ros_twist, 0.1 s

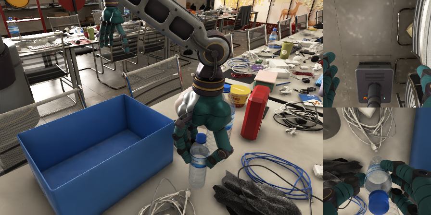R 424 -946 146, 0 0 -100, 0 100 0, 58, tips 0 -42 231, 37 20 234, 0 44 234, -37 21 234. L 718 -35 288, 0 0 -100, 0 -100 0, 202, tips 0 120 232, 37 -117 234, 0 -117 234, -37 -117 234. Camera -32 -1240 632, 60 62 -50, 72 -69 -1

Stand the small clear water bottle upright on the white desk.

right_twist: {linear: {x: 0.006, y: -0.001, z: -0.016}, angular: {x: 0.00, y: 0.00, z: 0.00}}
right_gripper: {position: 0.042}
right_thumb: {thumb_x: 0.000, thumb_y: -0.065, thumb_z: 0.016}
right_index: {index_x: 0.000, index_y: 0.035, index_z: 0.013}
right_middle: {middle_x: 0.000, middle_y: 0.029, middle_z: 0.008}
right_ring: {ring_x: 0.000, ring_y: 0.037, ring_z: 0.014}
left_twist: {linear: {x: 0.000, y: 0.000, z: 0.000}, angular: {x: 0.00, y: 0.00, z: 0.00}}
left_gripper: {position: 0.202}
left_thumb: {thumb_x: 0.000, thumb_y: 0.000, thumb_z: 0.000}
left_index: {index_x: 0.000, index_y: 0.000, index_z: 0.000}
left_middle: {middle_x: 0.000, middle_y: 0.000, middle_z: 0.000}
left_ring: {ring_x: 0.000, ring_y: 0.000, ring_z: 0.000}
